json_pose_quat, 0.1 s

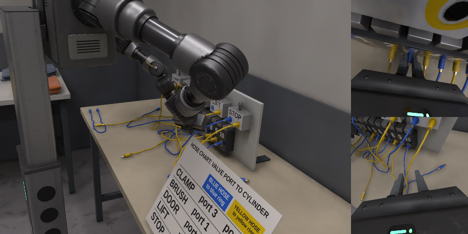R 399 -265 194, 61 35 -71, 50 -87 0, 30. L 606 148 69, 53 -6 -85, -11 -99 0, 13. Base. Camera -240 -1161 687, 48 79 -37, 86 -51 3
{"right": {"position": [0.399, -0.265, 0.194], "rotation": [0.098, -0.893, -0.239, -0.369], "gripper": 0.030}, "left": {"position": [0.606, 0.148, 0.069], "rotation": [0.015, 0.959, -0.053, 0.277], "gripper": 0.013}, "base": [0.000, 0.000, 0.000]}

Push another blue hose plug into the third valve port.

{"right": {"position": [0.400, -0.265, 0.194], "rotation": [0.098, -0.893, -0.238, -0.369]}, "left": {"position": [0.611, 0.149, 0.071], "rotation": [0.015, 0.957, -0.050, 0.284], "gripper": 0.000}}
